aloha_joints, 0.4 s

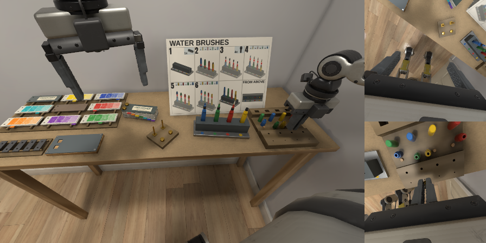R joints 67 106 -79 110 92 -77 27, 278 -512 82, 0 0 -100, -38 -92 0, 6. L joints 109 10 -80 85 107 -104 79, 403 -15 292, 0 0 -100, 0 -100 0, 110. Torso joints 372. Camera 114 -33 448, 65 -29 -71, -41 -91 0
[1.894, 0.169, -1.393, 1.476, 1.876, -1.823, 1.375, 1.00, 1.166, 1.842, -1.377, 1.916, 1.600, -1.346, 0.473, 0.05, 0.372]

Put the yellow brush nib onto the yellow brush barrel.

[1.894, 0.169, -1.393, 1.476, 1.876, -1.822, 1.375, 1.00, 1.229, 1.604, -1.184, 1.934, 1.595, -1.612, 0.781, 0.00, 0.372]
